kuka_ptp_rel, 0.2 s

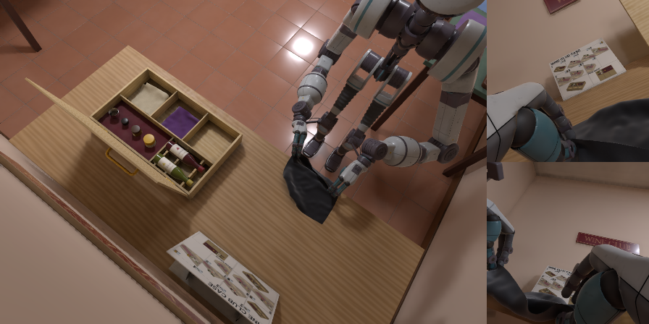R joints 2 12 -6 115 -38 12 60, 589 -119 836, 81 41 -43, 47 -1 88, 24, tips 22 35 153, 30 80 155, 6 80 154. L joints 31 31 -32 125 -12 -60 54, 665 106 875, 49 -13 -86, -87 -5 -49, 0, tips 22 -51 152, 30 -69 154, 6 -71 153. Torso joints 482. Base. Camera 1333 -40 2197, -37 -17 -91, -58 81 8

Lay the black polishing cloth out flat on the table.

R: PTP_REL {A1 -0.13, A2 -0.18, A3 0.09, A4 -0.12, A5 0.01, A6 0.27, A7 -0.15}
R: GRIP(15.1)
R: SET_thumb({thumb_x 0.1, thumb_y 2.6, thumb_z 0.5})
R: SET_index({index_x 0.0, index_y -4.4, index_z 0.2})
R: SET_middle({middle_x 0.0, middle_y -1.5, middle_z -0.1})
L: GRIP(0.6)
